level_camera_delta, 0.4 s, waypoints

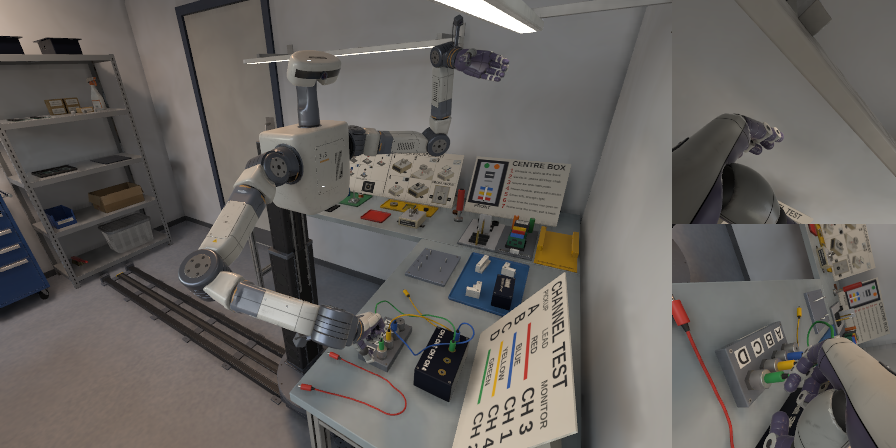R 59 624 576, 45 89 -3, 17 -6 98, 11, tips 17 29 106, 17 66 108, 7 44 74, -10 40 66, -21 39 60. L 419 0 1017, -27 14 -95, -96 -16 25, 96, tips 15 12 123, 21 -106 124, 4 -106 125, -13 -107 122, -28 -104 102. Base. Camera 722, -2 43 90, 100 6 0

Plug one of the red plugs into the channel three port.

R373529477507502555499t500500500i501500500m500500500r500500499l500500500 L500500499 B500500500
